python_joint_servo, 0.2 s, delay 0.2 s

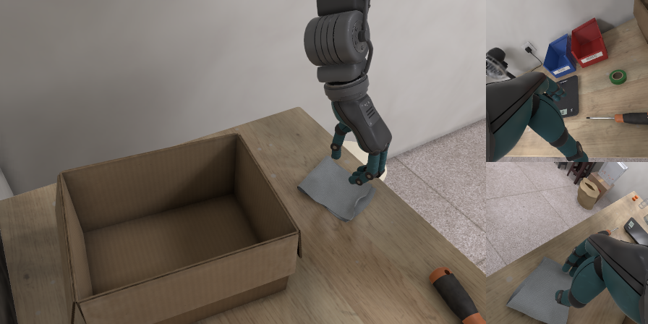R joints -21 104 -22 116 -60 39 91, 306 -408 77, -1 -19 -98, 1 98 -19, 34, tips 15 22 124, 21 71 125, 4 71 125, -13 72 122. L joints 17 -6 -52 122 -21 -113 41, 385 -54 224, 0 0 -100, -100 0 0, 96, tips 15 12 123, 21 -106 124, 4 -106 125, -13 -107 122. Torso joints 412. Base. Camera 844 -250 554, -59 -43 -68, -62 78 5
right.servo_j([-0.359, 1.813, -0.387, 2.023, -1.039, 0.681, 1.591])
right.gripper.move(0.034)
right.move_thumb(0.015, 0.022, 0.124)
right.move_index(0.021, 0.071, 0.125)
right.move_middle(0.004, 0.071, 0.125)
right.move_ring(-0.013, 0.072, 0.122)
left.servo_j([0.296, -0.103, -0.910, 2.136, -0.364, -1.968, 0.722])
left.gripper.move(0.096)
left.move_thumb(0.015, 0.012, 0.123)
left.move_index(0.021, -0.106, 0.124)
left.move_middle(0.004, -0.106, 0.125)
left.move_ring(-0.013, -0.107, 0.122)
torso.move(0.412)
base.move(0.000, 0.000, 0.000)

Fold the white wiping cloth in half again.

right.servo_j([-0.182, 1.740, -0.608, 1.843, -0.703, 0.839, 1.157])
left.servo_j([0.297, -0.103, -0.910, 2.136, -0.365, -1.969, 0.721])
